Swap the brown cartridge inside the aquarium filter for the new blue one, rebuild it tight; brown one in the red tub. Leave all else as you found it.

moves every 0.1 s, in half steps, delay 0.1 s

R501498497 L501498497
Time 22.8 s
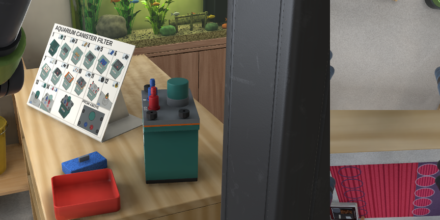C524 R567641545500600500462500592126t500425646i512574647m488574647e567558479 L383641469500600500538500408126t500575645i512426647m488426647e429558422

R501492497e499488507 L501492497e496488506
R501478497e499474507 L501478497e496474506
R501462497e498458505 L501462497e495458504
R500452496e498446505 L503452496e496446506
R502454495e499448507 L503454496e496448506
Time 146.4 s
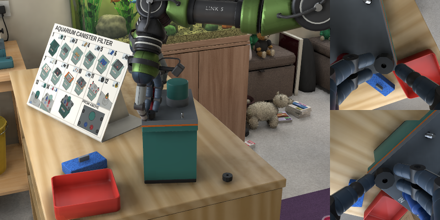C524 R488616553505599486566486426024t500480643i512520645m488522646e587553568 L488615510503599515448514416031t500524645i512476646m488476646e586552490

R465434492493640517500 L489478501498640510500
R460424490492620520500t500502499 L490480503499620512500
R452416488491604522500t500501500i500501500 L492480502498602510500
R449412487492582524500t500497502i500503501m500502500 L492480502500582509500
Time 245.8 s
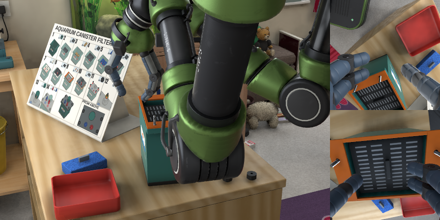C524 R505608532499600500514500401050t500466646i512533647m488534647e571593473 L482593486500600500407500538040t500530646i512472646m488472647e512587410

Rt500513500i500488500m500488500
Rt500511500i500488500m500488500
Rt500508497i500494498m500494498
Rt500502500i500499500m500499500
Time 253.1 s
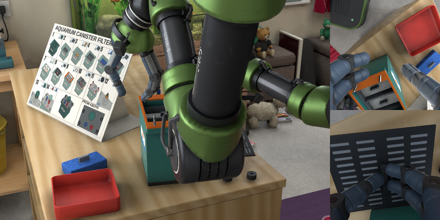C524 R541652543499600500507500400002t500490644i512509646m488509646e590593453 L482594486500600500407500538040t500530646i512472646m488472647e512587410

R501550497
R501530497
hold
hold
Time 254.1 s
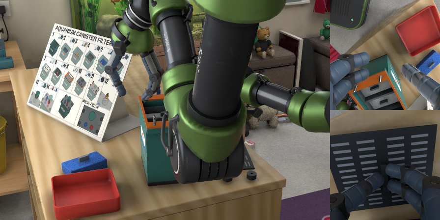C524 R541662544499600500507500400002t500490644i512509646m488509646e589593454 L482594486499600500407500538040t500530646i512472646m488472647e512587410

hold
R501502497
hold
hold
Rt500510496i500490496m500491496
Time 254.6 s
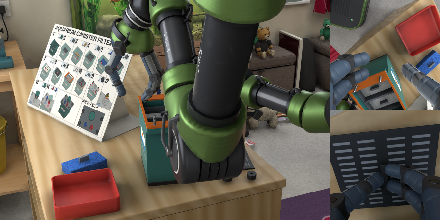C524 R541662543499600500507500400005t500488645i512510647m488510647e589593454 L482594486499600500407500538040t500530646i512472646m488472647e512587410

Rt500501500i500499500m500500501
Rt500499500i500502500m500502500
Rt500498500i500503500m500503500
Rt500497499i500504499m500504499
Rt500492500i500509500m500509500
Rt500490500i500511500
Rt500489501i500511501m500507501
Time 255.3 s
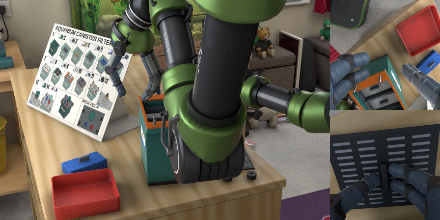C524 R541663544499600500507500400017t500482645i512516646m488517646e589593454 L482594486500600500407500538040t500530646i512472646m488472647e512587410

R501500497t500492501i500508501m500505501
Rt500494501i500506501m500504501
R501490497t500502500i500499500m500499500
R501470497t500512497i500491498m500492498
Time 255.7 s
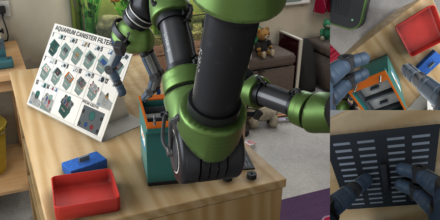C524 R541662543499600500507500400030t500475645i512523646m488520647e589593454 L482594486499600500407500538040t500530646i512472646m488472647e512587410

R496442495t500521492i500484495m500485494
R487412491500500500500t500522491i500482494m500483494
R478392486497500499500t500494503i500504502m500507502
R469378482497498499500i500510504
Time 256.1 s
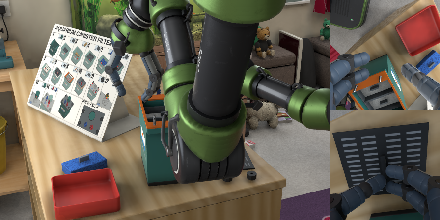C524 R540651543499600500507500400000t500494639i512508642m488507642e590593454 L482594486499600500407500538040t500530646i512472646m488472647e512587410

R464374480
R459372480496496500500
R454374478496496500500
R447376477495494498500
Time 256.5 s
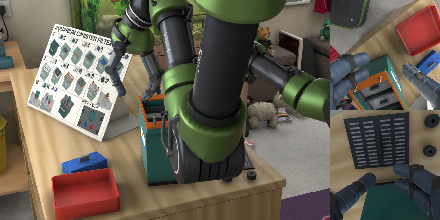C524 R534631540500600499508499400023t500479646i512519646m488520646e589594458 L482594486499600500407500538040t500530646i512472646m488472647e512587410

R436386473495494498500
R426400471495494498500
R416420469496496500500
R411440467496496500500
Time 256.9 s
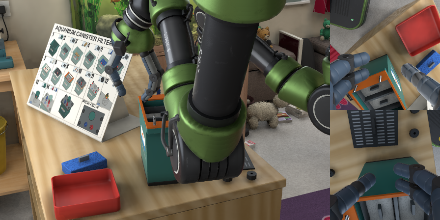C524 R523615536501600497511497401023t500479646i512519646m488520647e581594466 L482594486499600500407500538040t500530646i512472646m488472647e512587410

R410462470
R416480474496498500500
R431498477
R453512485
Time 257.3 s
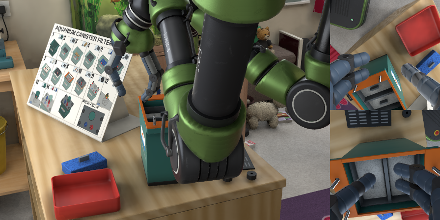C524 R509611532501600495512495401023t500479646i512519646m488520647e573594472 L482594486499600500407500538040t500530646i512472646m488472647e512587410

R473518491
hold
hold
hold
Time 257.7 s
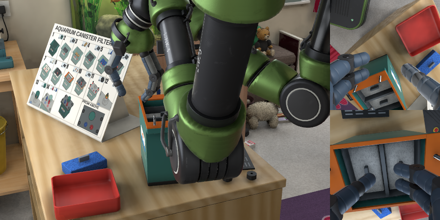C524 R505613531501600494512494401023t500479646i512519646m488520647e571594473 L482594486499600500407500538040t500530646i512472646m488472647e513587410

hold
R489514496500498500500t500502500i500498500m500498500
R478530495t500506498i500496499m500496499
R471546494500496500500t500502500i500498500m500498500
R472554493t500508497i500495498m500494498
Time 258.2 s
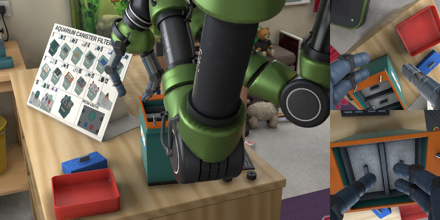C524 R503616531501600494513494401018t500482645i512517646m488518646e571594473 L482594486499600500407500538040t500530646i512472646m488472647e512587410

R482554495t500498501i500500501m500500501
R492552497t500498501
R499542498i500502501m500502501
R502534499
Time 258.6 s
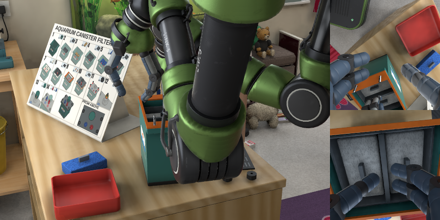C524 R500624531501600494514494401017t500482645i512517647m488517647e572594472 L482594486500600500407500538040t500530646i512472646m488472647e512587410

hold
R501510497
R501502497
hold
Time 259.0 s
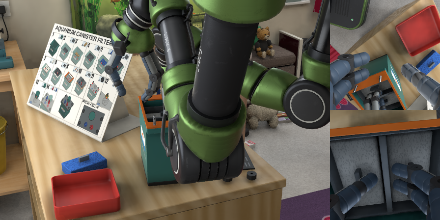C524 R501628531501600494514494401019t500482646i512517647m488517647e573594472 L482594486499600500407500538040t500530646i512472646m488472647e512587410

hold
Rt500505500i500496500m500496500
Ri500495500m500495500
Rt500506500m500495500
Rt500506500i500495500m500495500
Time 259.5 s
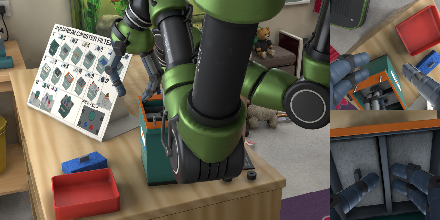C524 R501628531501600494514494401011t500485646i512514647m488514647e573594472 L482594486500600500407500538040t500530646i512472646m488472647e512587410

Rt500506500i500495500m500495500
Rt500506500i500495500m500495500
Rt500504498i500497499m500496499
Rt500513493i500490495m500490495
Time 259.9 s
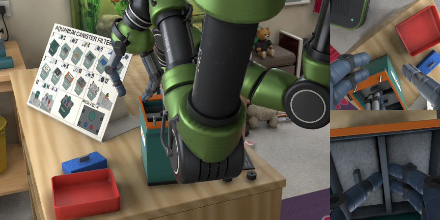C524 R501628531501600494514494401005t500490647i512511647m488511648e573594472 L482594486500600500407500538040t500530646i512472646m488472647e512587410

R501498497t500520488i500484492m500484492
R501488497t500522487i500483491m500482491
R501476497t500522488i500482492
R501466497
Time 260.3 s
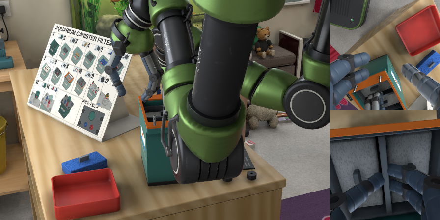C524 R501627531501600494514494401002t500491645i512510646m488510647e573594472 L482594486500600500407500538040t500530646i512472646m488472647e512587410

R501464497
R505468496m500482491
R505476493
R507484492
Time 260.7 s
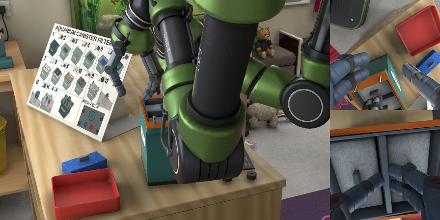C524 R501622531500600494514494401002t500491645i512511647m488510647e572594472 L482594486500600500407500538040t500530646i512472646m488472647e512587410

R505490496
R498494501
R491494504
R491494504
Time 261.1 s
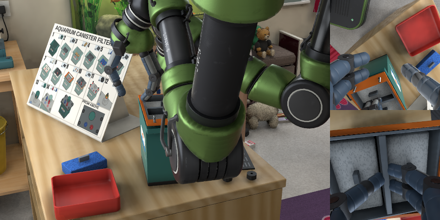C524 R501621531501600494514494401002t500492645i512511647m488510646e571594473 L482594486500600500407500538040t500530646i512472646m488472647e512587410

hold
R500496500
R505494496
hold
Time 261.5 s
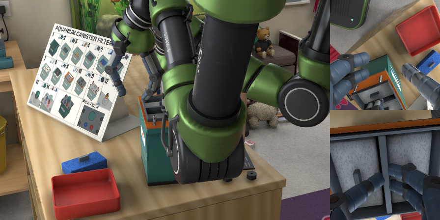C524 R500621531501600494514494401002t500491645i512511647m488510646e570593473 L482594486500600500407500538040t500530646i512472646m488472647e512587410

hold
hold
R503498496
hold
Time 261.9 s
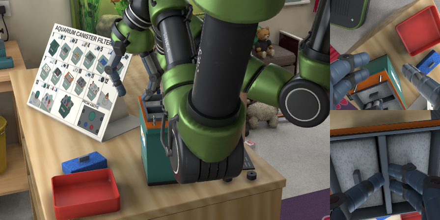C524 R501620531501600494514494401002t500492645i512511647m488510646e571594473 L482594486500600500407500538040t500530646i512472646m488472647e512587410

hold
R501474497t500520489i500481490
R500450496
R500424496
R499412498
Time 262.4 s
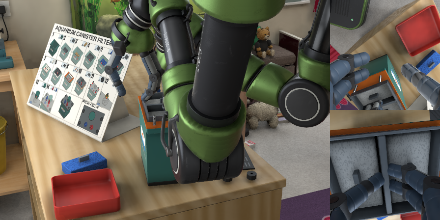C524 R501616531501600494514494401002t500491645i512510646m488510646e569593474 L482594486500600500407500538040t500530646i512472646m488472647e512587410

R502414508
R504424522500502500500
R508436545
R511446568500506500500
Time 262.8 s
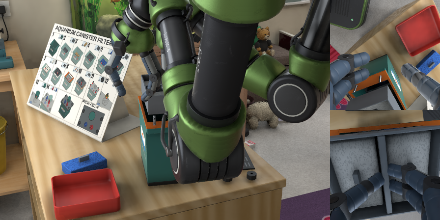C524 R501604533500600494514494401002t500491645i512510646m488510646e563592478 L482594486500600500407500538040t500530646i512472646m488472647e512587410

R518456593500506500500
R526464614500508500500
R536476629502510499500
R541486636502510499500
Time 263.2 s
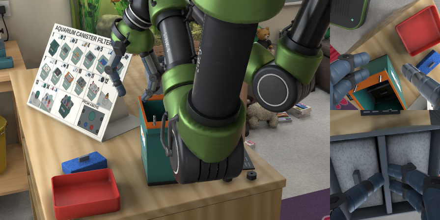C524 R503597548500600493511493401002t500491645i512510646m488510646e558589488 L482594486500600500407500538040t500530646i512472646m488472647e512587410

R546502633502508499500
R548516623502508499500
R548536605
R547554588
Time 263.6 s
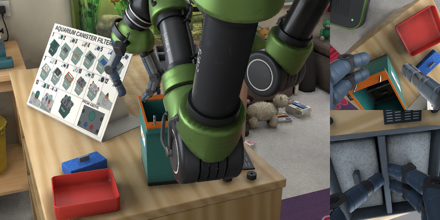C524 R511598569501600493506493400002t500491645i512510646m488510646e557586498 L482594486500600500407500538040t500530646i512472646m488472647e513587410

R545574567
R547594551
R545614534
R544630521501498502500
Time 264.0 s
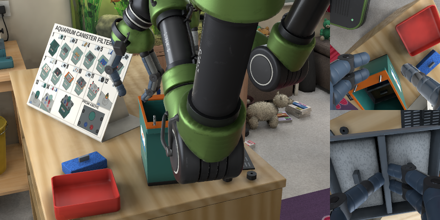C524 R518610581501600493505493400002t500491645i512510646m488510646e562586498 L482594486500600500407500538040t500530646i512472646m488472647e513587410

R541640511
R536640505
R527632500503498501500
R521618499
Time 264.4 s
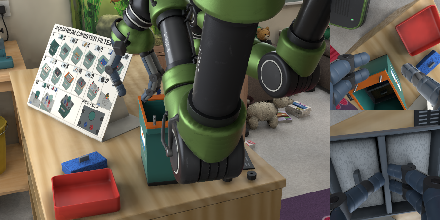C524 R524632584500600493505493400002t500491645i512510646m488510646e566589494 L482594486499600500407500538040t500530646i512472646m488472647e512587410

R513602496
R511584495
R505566493
R504550494
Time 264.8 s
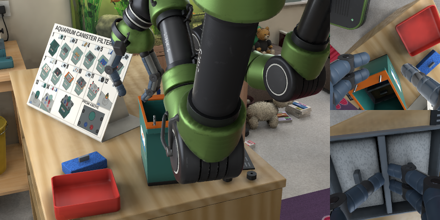C524 R527648584500600494506494400002t500491645i512510646m488510646e568590492 L482594486499600500407500538040t500530646i512472646m488472647e512587410

R502530495
hold
hold
Rt500519490m500481491
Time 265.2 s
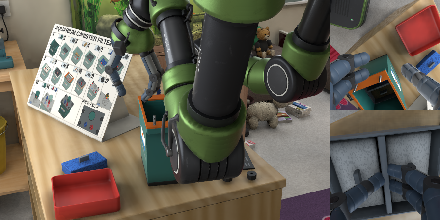C524 R527654583500600494506494400002t500491645i512510646m488510646e568590492 L482594486499600500407500538040t500530646i512472646m488472647e512587410

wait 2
R501500497
R501502497
R501504497
R499504498
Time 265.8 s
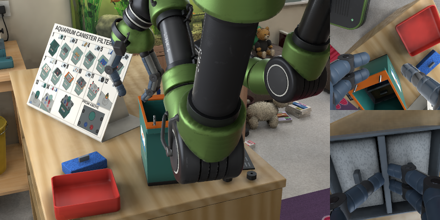C524 R527654583500600494506494400002t500491645i512510646m488510646e568590492 L482594486499600500407500538040t500530646i512472646m488472647e512587410

hold
hold
hold
hold
